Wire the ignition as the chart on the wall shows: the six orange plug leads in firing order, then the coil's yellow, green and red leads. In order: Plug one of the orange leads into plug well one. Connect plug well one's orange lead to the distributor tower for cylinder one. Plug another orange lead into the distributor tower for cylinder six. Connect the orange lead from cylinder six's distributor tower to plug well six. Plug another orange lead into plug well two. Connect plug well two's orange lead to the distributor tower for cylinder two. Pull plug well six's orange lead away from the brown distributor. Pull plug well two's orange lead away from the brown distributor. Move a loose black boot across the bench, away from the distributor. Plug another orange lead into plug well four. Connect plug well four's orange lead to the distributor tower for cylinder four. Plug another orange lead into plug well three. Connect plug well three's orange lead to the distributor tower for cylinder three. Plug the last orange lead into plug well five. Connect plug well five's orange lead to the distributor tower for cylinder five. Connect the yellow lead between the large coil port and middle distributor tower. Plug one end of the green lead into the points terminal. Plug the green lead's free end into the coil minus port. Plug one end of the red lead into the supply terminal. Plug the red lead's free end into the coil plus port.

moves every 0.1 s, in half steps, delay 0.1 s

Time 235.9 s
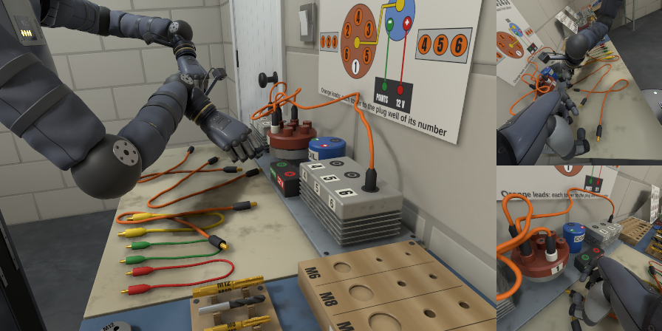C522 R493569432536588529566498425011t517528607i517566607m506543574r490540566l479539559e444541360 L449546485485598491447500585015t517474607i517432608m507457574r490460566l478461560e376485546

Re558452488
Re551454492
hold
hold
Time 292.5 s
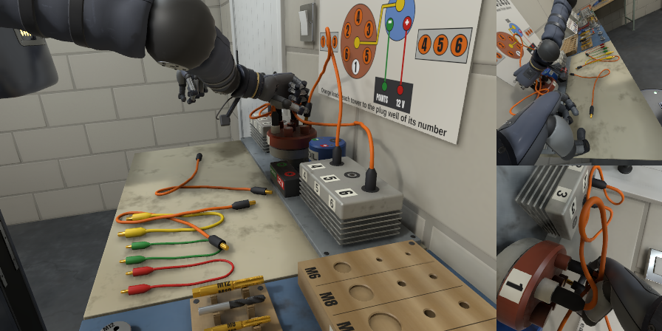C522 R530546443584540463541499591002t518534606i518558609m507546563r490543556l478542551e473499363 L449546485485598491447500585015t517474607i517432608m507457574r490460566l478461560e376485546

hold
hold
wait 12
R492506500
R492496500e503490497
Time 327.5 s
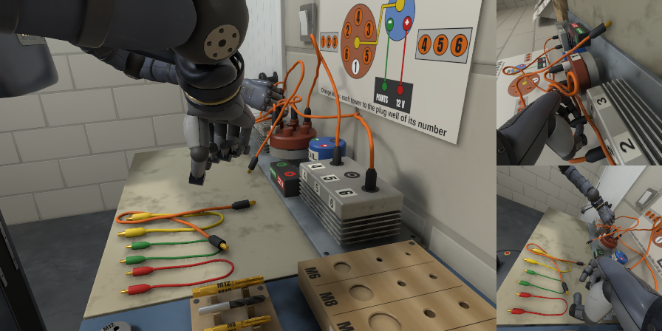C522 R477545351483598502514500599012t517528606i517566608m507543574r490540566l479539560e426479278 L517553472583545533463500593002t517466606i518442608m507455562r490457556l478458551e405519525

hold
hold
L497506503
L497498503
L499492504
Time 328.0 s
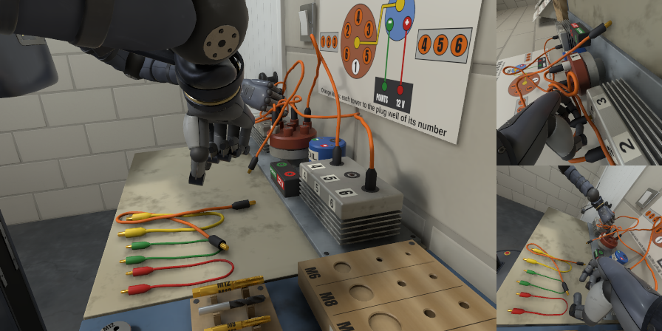C522 R477545351483598502514500599012t517528606i517566608m507543574r490540566l479539560e426479278 L517553472583546533463501593002t517466606i518442608m507455562r490457556l478458551e405519525

L500488502
L500490500
hold
hold
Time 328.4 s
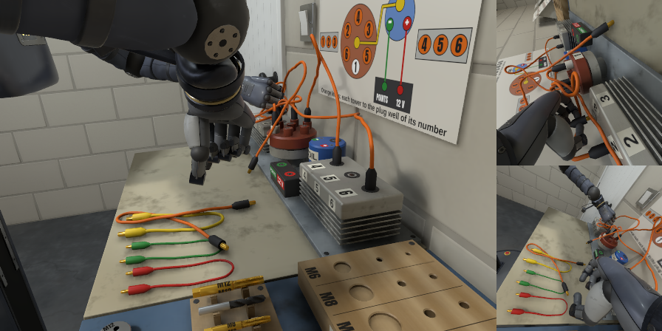C522 R477545351483598502514500599012t517528606i517566608m507543574r490540566l479539560e426479278 L517551473583546533463500593002t517466606i519442608m507455562r490457556l478458551e405518526

hold
hold
L502502498
L503504497
L503504497
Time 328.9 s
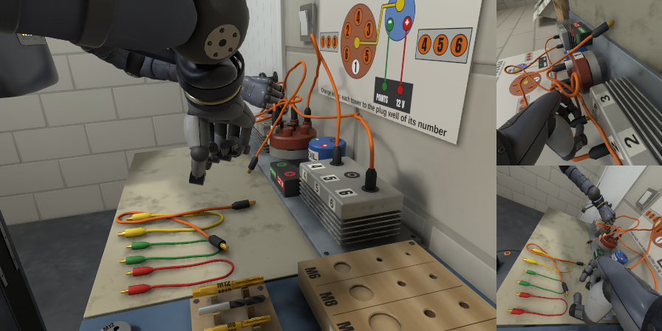C522 R477545351483598502514500599012t517528606i517566608m507543574r490540566l479539560e426479278 L517551472583546533463500593002t517466606i519442608m507455562r490457556l478458551e406518526

L502506498
L500506500
L500508500
L498508500
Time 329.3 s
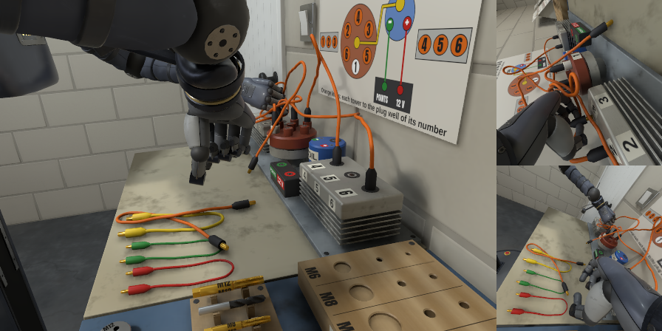C522 R477545351483598502514500599012t517528606i517566608m507543574r490540566l479539560e426479278 L517552472583546533463500593002t517466606i519442608m507455562r490457556l478458551e406519525

L498506502
L497506503
L497508503
L497510503
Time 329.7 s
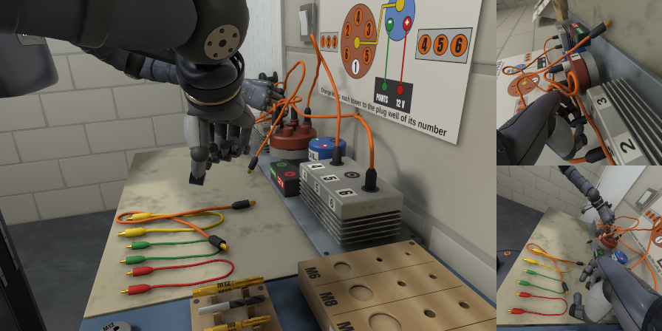C522 R477545351483598502514500599012t517528606i517566608m507543574r490540566l479539560e426479278 L517553472583546533463500593002t517466606i518442608m507455562r490457556l478458551e405519525

L498510502
hold
hold
L498504502
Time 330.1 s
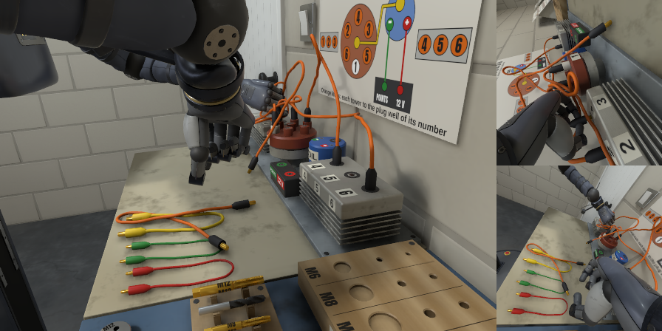C522 R477545351483598502514500599012t517528606i517566608m507543574r490540566l479539560e426479278 L517553472583545533463501593002t517466606i518442608m507455562r490457556l478458551e405519525

L498498502
L500492502
L500486502
hold
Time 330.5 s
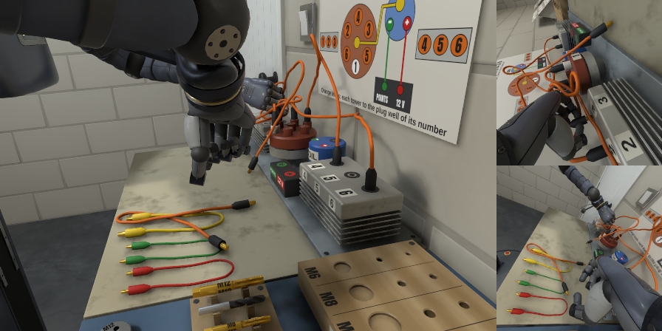C522 R477545351483598502514500599012t517528606i517566608m507543574r490540566l479539560e426479278 L517551472583546533463500593002t517466606i519442608m507455562r490457556l478458551e406518526

hold
hold
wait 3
L500498498
hold
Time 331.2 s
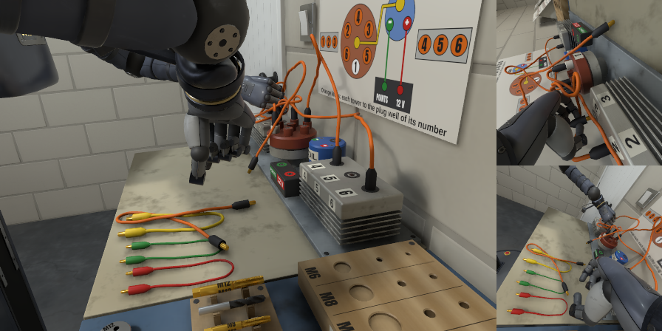C522 R477545351483598502514500599012t517528606i517566608m507543574r490540566l479539560e426479278 L517551472583546533463500593002t517466606i519442608m507455562r490457556l478458551e406518526

hold
hold
L504504501
L506508499
L504508499
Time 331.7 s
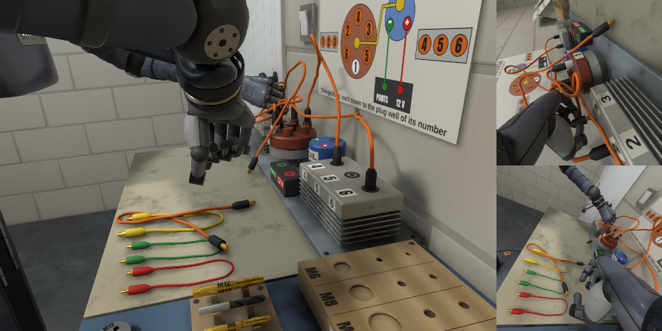C522 R477545351483598502514500599012t517528606i517566608m507543574r490540566l479539560e426479278 L518551472583546533463500593002t517466606i519442608m507455562r490457556l478458551e406518525

L500508500
L500510500
L500514500
hold
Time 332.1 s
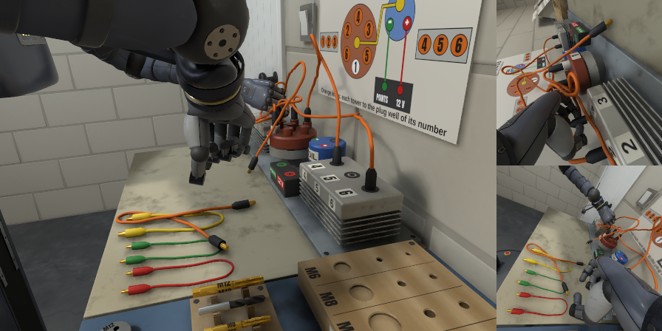C522 R477545351483598502514500599012t517528606i517566608m507543574r490540566l479539560e426479278 L518553472583546533463500593002t517466606i519442608m507455562r490457556l478458551e406519524

hold
hold
L500508500
L500512500
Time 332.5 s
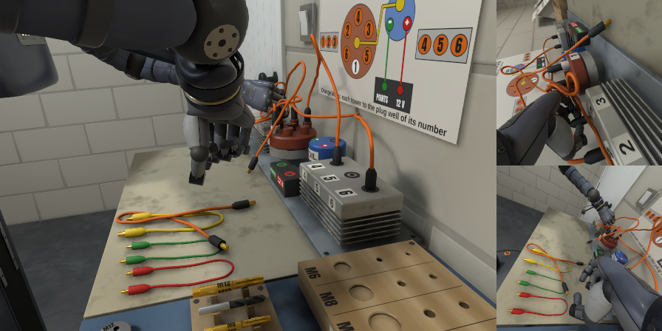C522 R477545351483598502514500599012t517528606i517566608m507543574r490540566l479539560e426479278 L518553472583546533463500593002t517466606i518442608m507455562r490457556l478458551e406519524

L498514502
L495516503
L496514507
L498516508
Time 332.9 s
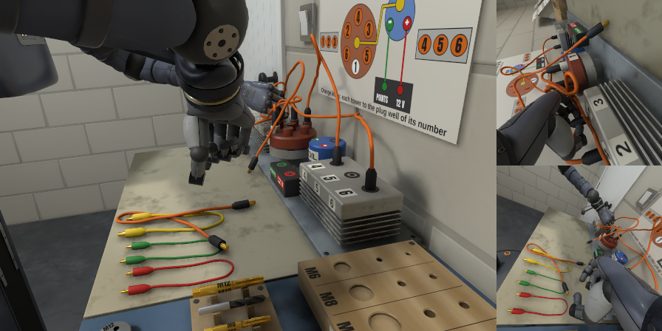C522 R477545351483598502514500599012t517528606i517566608m507543574r490540566l479539560e426479278 L518554472583545533463501593002t517466606i518442608m507455562r490457556l478458551e406520524

L500518508
L503518507
L501520504
L500522502
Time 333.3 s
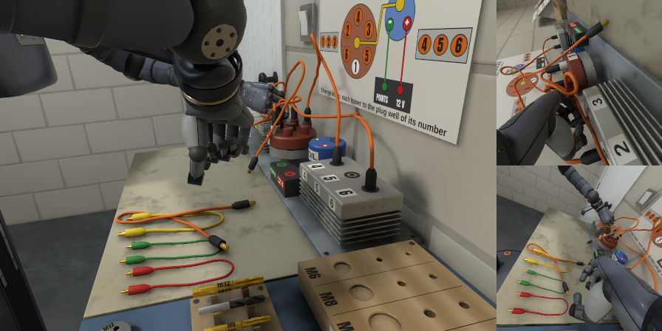C522 R477545351483598502514500599012t517528606i517566608m507543574r490540566l479539560e426479278 L518555472583545532463501593002t517466606i518442608m507455562r490457556l478458551e405520524

L497524503
L496526507
L498524510
L498524512
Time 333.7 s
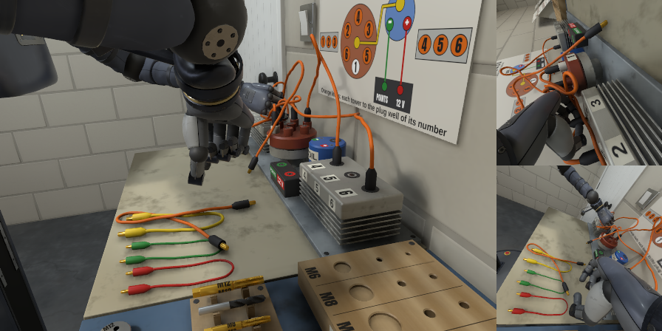C522 R477545351483598502514500599012t517528606i517566608m507543574r490540566l479539560e426479278 L517556472583545532463501593002t516465606i518442608m507455562r490457556l478458551e405521524

L500520510
L500518508
hold
hold
L501510506t504479487i505521486m500500501r499500501
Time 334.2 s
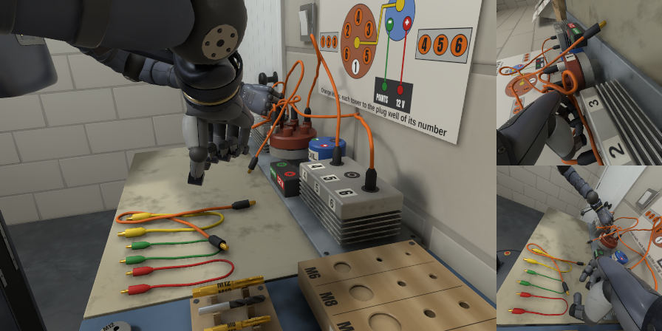C522 R477545351483598502514500599012t517528606i517566608m507543574r490540566l479539560e426479278 L517556472583545532463501593002t516465606i518442608m507455562r490457556l478458551e405521524

L500502508t502489494i502510493m500501505r500502503l501501503
L500500508t501502499i500497498m500502508r500501505l501502507
L499500506t500507502i499492500m500500506r500501505l500501505
L488490499t500508502i499492500m500500503r500501503l500501502
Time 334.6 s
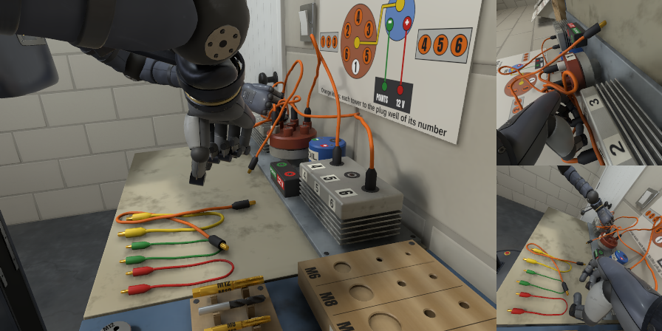C522 R478545351483598502514500599012t517528606i517566608m507543574r490540566l479539560e426480278 L517556473583546533463501593004t518467605i518439607m507456569r490458560l479460556e405520524

L473478492t500505501i499494501m500500502r500500502l500500502
L461466483t500501499i499496500m500501504r500500502
L454456478i500497501r500500502
L446446476r500500502l500500501
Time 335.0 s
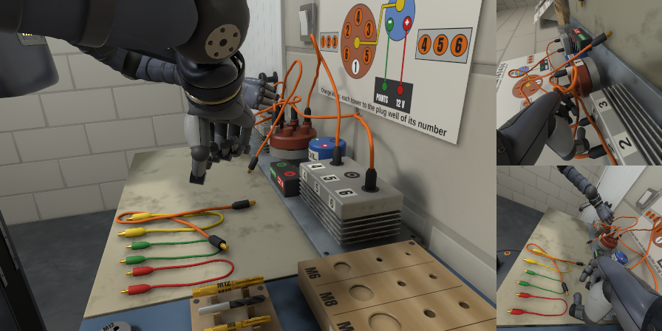C522 R478545351483598502514500599012t517528606i517566608m507543574r490540566l479539560e426479278 L511550471583546533463500593013t517473607i517432607m507457573r490459563l478460558e402519526

L444446476r500500502
L462466486i500501500
L487488495i500502500r500501501
Li500502500
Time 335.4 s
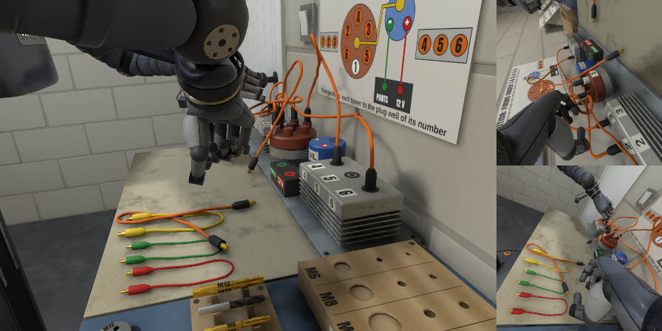C522 R477545351483598502514500599012t517528606i517566608m507543574r490540566l479539560e426479278 L501541467583546533463500593013t517472606i517432608m507457574r490459566l478460559e398517530

Li500502500
hold
hold
L485496476495516515500
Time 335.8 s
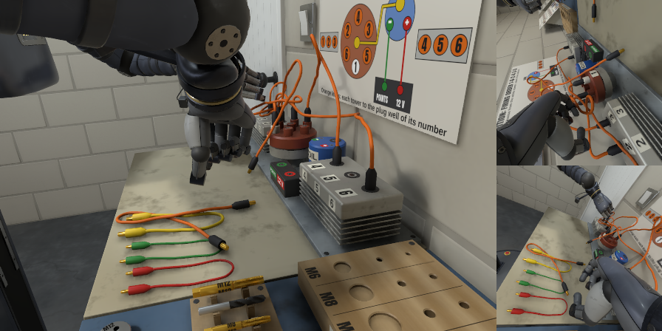C522 R477545351483598502514500599012t517528606i517566608m507543574r490540566l479539560e426479278 L502541466583546533463500593012t517472606i517434608m507457574r490460566l478460559e398517530

L470496451491530531500
L465500443491536535500
L465508442493536535500
L468522446494534536500
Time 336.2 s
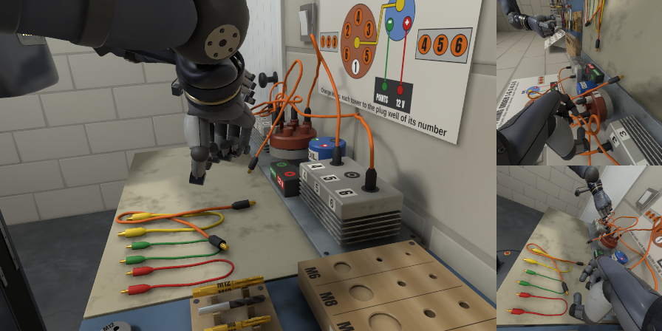C522 R477545351483598502514500599012t517528606i517566608m507543574r490540566l479539560e426479278 L495542454575566511486500599012t517472606i517434608m507457574r490460566l478460559e406504533

L470540449496530536500
L474556451499526533500
L479568455500524529500
L490576461498522526500
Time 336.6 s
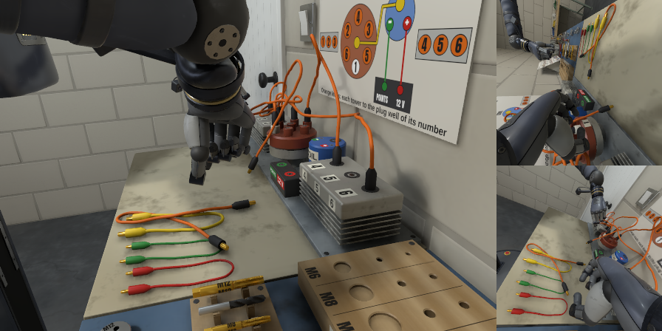C522 R477545351483598502514500599012t517528606i517566608m507543574r490540566l479539560e426479278 L489554443558582496507500600012t517472606i517434608m507457574r490460566l478460559e415500529

L500578469497518522500e539522461
L513574478496514518500
L520564484497510514500
L514538491498506508500
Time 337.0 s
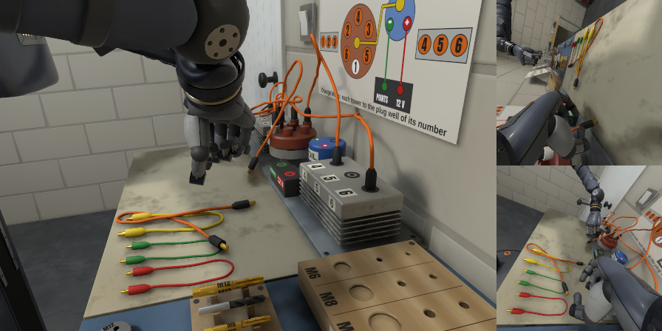C522 R477545351483598502514500599012t517528606i517566608m507543574r490540566l479539560e426479278 L490569438546588489517503599012t517472606i517434608m507457574r490460566l478460559e421504523

L505512497
hold
hold
hold
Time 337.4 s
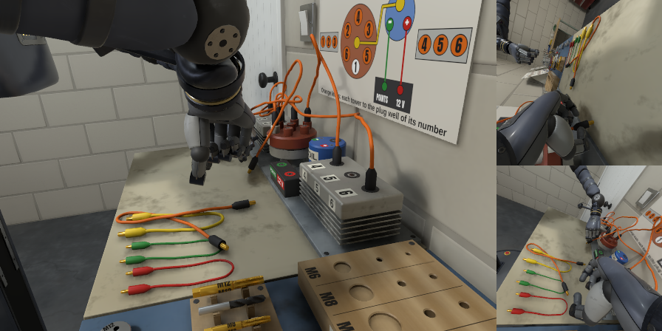C522 R477545351483598502514500599012t517528606i517566608m507543574r490540566l479539560e426479278 L491572437544589488519504598012t517472606i517434608m507457574r490460566l478460559e423508519

hold
L502502502
hold
L500500502
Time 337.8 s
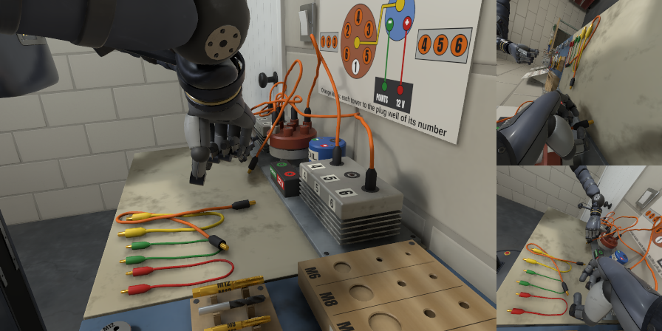C522 R477545351483598502514500599012t517528606i517566608m507543574r490540566l479539560e426479278 L491572438544589488519504598012t517472606i517434608m507457574r490460566l478460559e423508519

hold
hold
L509506496
L520514492
L522516490
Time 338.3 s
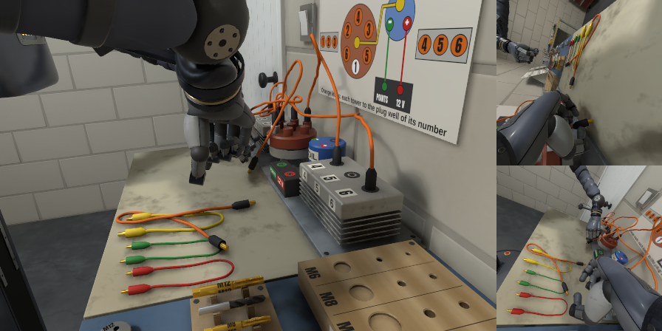C522 R477545351483598502514500599012t517528606i517566608m507543574r490540566l479539560e426479278 L492573437544589488519504598012t517472606i517434608m507457574r490460566l478460559e423508519

L520512492
L513504497
hold
hold
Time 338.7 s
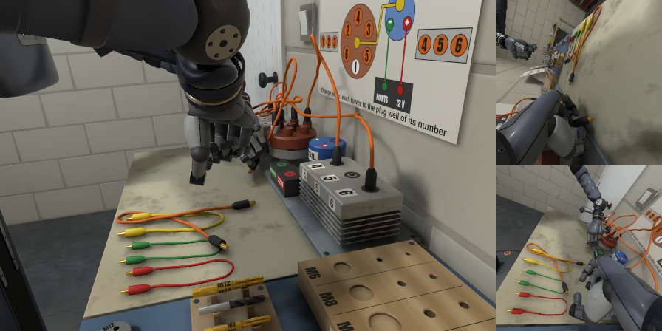C522 R477545351483598502514500599012t517528606i517566608m507543574r490540566l479539560e426479278 L496575436544589488519504598012t517472606i517434608m507457574r490460566l478460559e426510515

hold
L500500500
Lt500497500i500504500
Lt500496500i501505500
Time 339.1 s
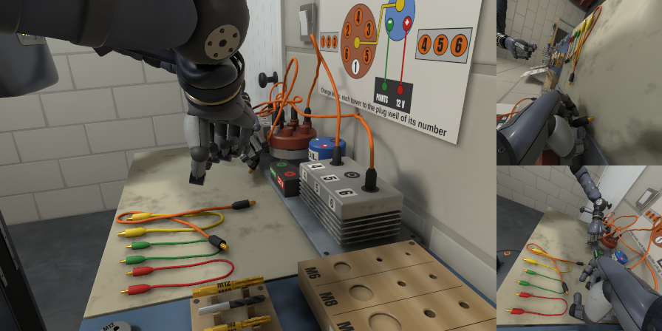C522 R477545351483598502514500599012t517528606i517566608m507543574r490540566l479539560e426479278 L496575436544589488519504598011t517472606i517435608m507457574r490460566l478460559e426510515

Lt500496500i501505500
Lt500497500i501505500
Lt500498500i500505500
Lt500498500i500505500
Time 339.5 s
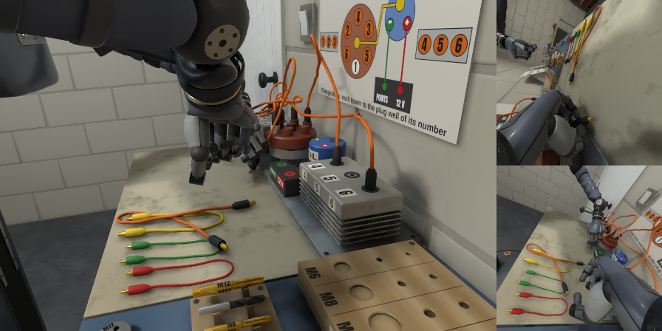C522 R477545351483598502514500599012t517528606i517566608m507543574r490540566l479539560e426479278 L496575436544589488519504598004t517468606i518441608m507457574r490460566l478460559e426510515

Lt501498498i501505497
Lt502488494i503512492m500500498r500500498l501500498
Lt502480488i504519486m500500497r500500497
Lt502476486i503522484m500500497r500500497l501500497
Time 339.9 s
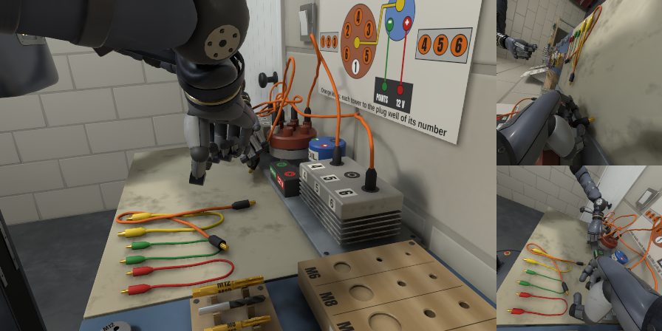C522 R477545351483598502514500599012t517528606i517566608m507543574r490540566l479539560e426479278 L496575436544589488519504598003t518468607i521442608m507457573r490460565l479460558e426510515

Lt502476485m500500497r500500497
Li504523484m500500497r500500497l500500498
Lm500500497r500500497l500500498
Lm500500497r500500497l500499498
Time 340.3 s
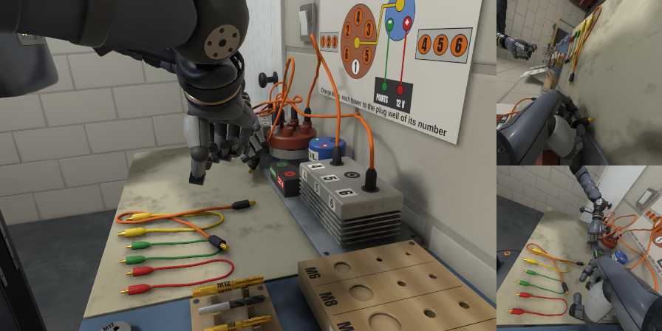C522 R477545351483598502514500599012t517528606i517566608m507543574r490540566l479539560e426479278 L496575436544589488519504598003t517467607i519442609m507457569r490460561l479460555e426510515

Lt503480487i504519486m500500497r500499497l500499498
L500498500t502484491i503515490m500500497r500499497l500499498
L502492500t501488493i502512492m500500497r500499497l500499498
L502484498498498500500l500499498
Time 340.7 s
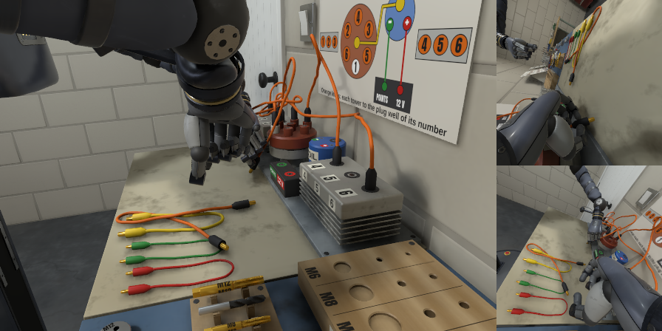C522 R477545351483598502514500599012t517528606i517566608m507543574r490540566l479539560e426479278 L496575436544589488519504598003t517467607i518442609m507457564r490459557l478459552e426510515

L501474496498492498500m500499498r499499499
L499466494501484496500
L498456491502474492500
L499450485502466490500m500499500r500498500
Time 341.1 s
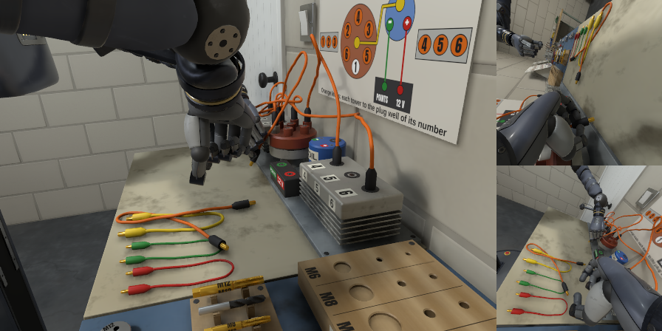C522 R477545351483598502514500599012t517528606i517566608m507543574r490540566l479539560e426479278 L496567435548588494507503600004t517467607i518442609m507456562r490458556l478458551e426505518

L500450482502464488500
L502450480505462487500t502487493i503513491
L507446479505456487500
L513442478505452485500t502485491i503515489
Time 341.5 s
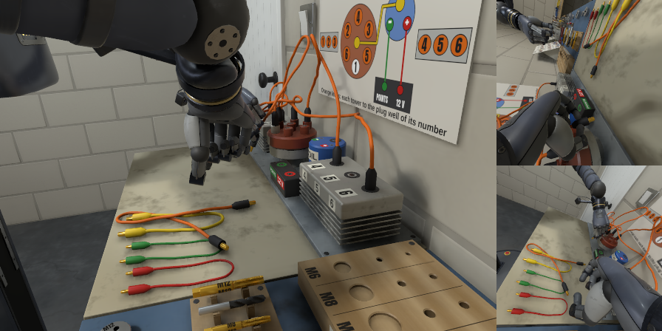C522 R477545351483598502514500599012t517528606i517566608m507543574r490540566l479539560e426479278 L497558432554584509483501598004t517467607i518442609m507455563r490457556l478458551e426505518

L521442478508448483500t502483490i504517488
L530444476510448484500t502480488i504519486e543522431
L534444473512448484500t502478486i504521484e554508418
L539444471511448486500t503476484i505522483e557500406
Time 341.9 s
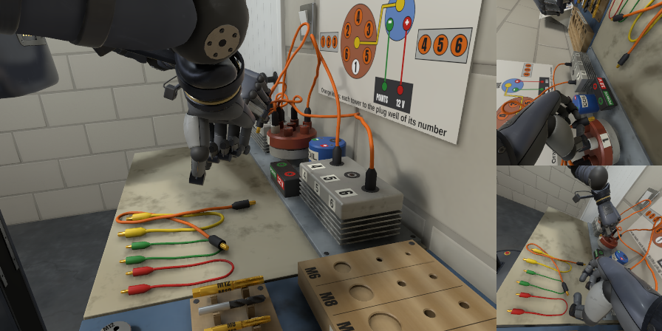C522 R477545351483598502514500599012t517528606i517566608m507543574r490540566l479539560e426480278 L502545428555576534448500585004t517467607i518442609m507455563r490457556l478458551e431512508

L540448476513448486500e554490401
L543454482515450487500
L546460495517456487500
L548470512519462490500
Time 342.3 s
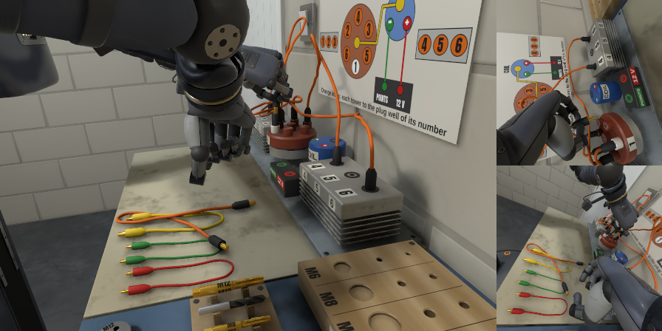C522 R477545351483598502514500599012t517528606i517566608m507543574r490540566l479539560e426479278 L512533425544565562418500557004t517467608i518442609m507455563r490457556l478458551e444509483

L553482530519470490500
L553494540518478492500
L546510543516486493500
L535522536511492494500
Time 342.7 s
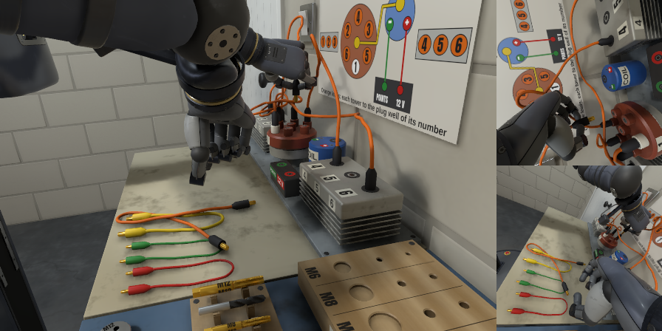C522 R478545351483598502514500599012t517528606i517566608m507543574r490540566l479539560e426479278 L522531432535554577409500541004t517467608i518442609m507455563r490457556l478458551e447506477

L521534525507496495500
L512540513505498497500t503475483i505524483
L503544505e495514497
L500542502e497512497
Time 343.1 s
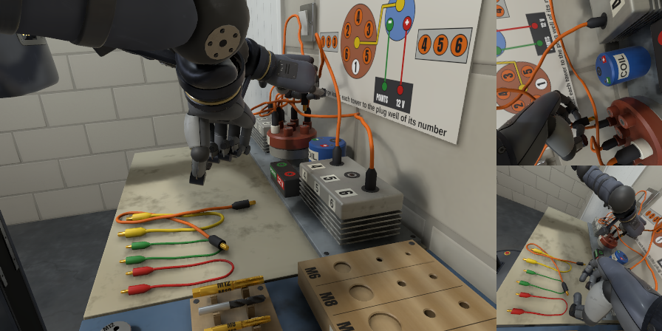C522 R477545351483598502514500599012t517528606i517566608m507543574r490540566l479539560e426479278 L526539436534550580408500539004t517467608i519443610m507455563r490457556l478458551e446508476

L498528500
L498510500
Lt503474482i505524481
hold
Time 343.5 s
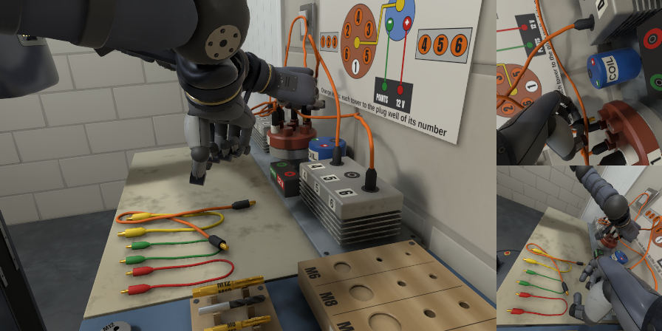C522 R478545351483598502514500599012t517528606i517566608m507543574r490540566l479539560e426480277 L525542436534550580408500539004t517467608i519443610m507455563r490457556l478458551e445510476

L500500500
hold
hold
L502508500
L502514500
